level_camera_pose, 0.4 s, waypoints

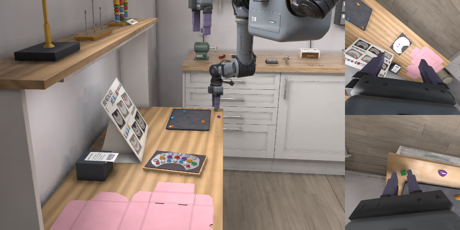R 243 678 2139, -1 100 0, 24 0 -97, 27. L 105 169 1472, 0 100 0, 30 0 -95, 94. Base. Camera 709, 0 32 95, 100 1 0
R561669785499600500524500403027 L526542618500600500530500405094 B500500500

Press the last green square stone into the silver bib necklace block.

R560671784
